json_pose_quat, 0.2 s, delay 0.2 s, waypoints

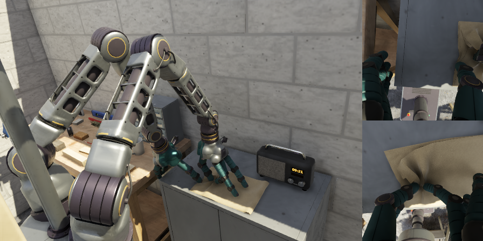R 671 -119 32, 0 -2 -100, -9 -100 2, 11, tips 0 -25 229, 37 153 216, 0 14 230, -37 147 221. L 622 77 19, 35 -2 -94, 11 -99 6, 202, tips 0 120 232, 37 -117 235, 0 -117 235, -37 -117 235. Camera -234 -768 935, 67 60 -44, 61 -78 -13
{"right": {"position": [0.671, -0.119, 0.032], "rotation": [0.010, 0.999, -0.045, 0.000], "gripper": 0.011, "thumb": [0.000, -0.025, 0.229], "index": [0.037, 0.153, 0.216], "middle": [0.000, 0.014, 0.230], "ring": [-0.037, 0.147, 0.221]}, "left": {"position": [0.622, 0.077, 0.019], "rotation": [0.020, 0.982, 0.057, 0.178], "gripper": 0.202, "thumb": [0.000, 0.120, 0.232], "index": [0.037, -0.117, 0.235], "middle": [0.000, -0.117, 0.235], "ring": [-0.037, -0.117, 0.235]}}

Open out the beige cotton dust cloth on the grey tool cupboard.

{"right": {"position": [0.671, -0.118, 0.031], "rotation": [0.016, 0.999, -0.047, -0.002], "gripper": 0.018, "thumb": [0.000, -0.027, 0.231], "index": [0.037, 0.138, 0.225], "middle": [0.000, 0.019, 0.233], "ring": [-0.037, 0.146, 0.221]}, "left": {"position": [0.621, 0.078, 0.016], "rotation": [0.007, 0.983, 0.059, 0.173], "gripper": 0.194, "thumb": [0.000, 0.116, 0.234], "index": [0.037, -0.117, 0.234], "middle": [0.000, -0.117, 0.234], "ring": [-0.037, -0.117, 0.234]}}
